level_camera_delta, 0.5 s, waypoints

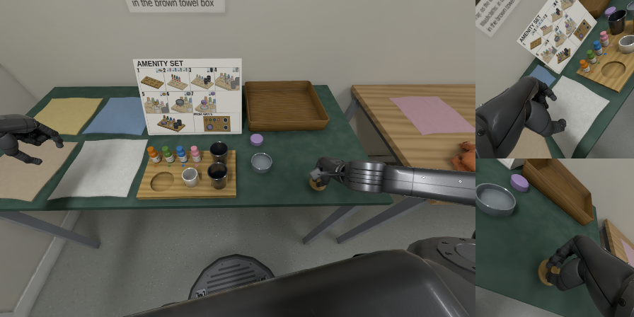R 283 548 321, 0 100 0, 4 0 100, 7, tips 15 29 124, 24 48 125, 6 55 125, -10 42 57, -22 42 51. L -496 368 297, 0 100 0, -38 0 -92, 27, tips 15 -18 124, 16 -76 125, 6 -43 74, -10 -40 66, -21 -39 60. Base. Head -12 52. Camera 592, 0 80 60, 100 0 0

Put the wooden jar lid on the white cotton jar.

R435430502500487500493t499509498i499497499m500494497r500501499l500500500 L500500500500500500499t500500500m500500500r500500500l500500500 B500500500
